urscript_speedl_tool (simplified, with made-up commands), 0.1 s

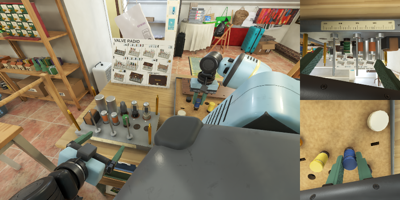R 241 411 477, 0 100 0, -98 -1 17, 26. L -148 372 226, 21 45 87, -92 -20 33, 110. Base. Head -55 40. Camera 1327, 0 64 77, 100 0 0

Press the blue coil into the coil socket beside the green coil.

right: speedl(in_tool([0.000, -0.002, -0.097, 0.00, 0.00, 0.00]), a=5)
right: rq_move(210)
left: speedl(in_tool([0.000, 0.000, 0.000, 0.00, 0.00, 0.00]), a=5)
left: rq_move(0)
set_base([0.000, 0.000, 0.00])
set_head([0.00, 0.00])
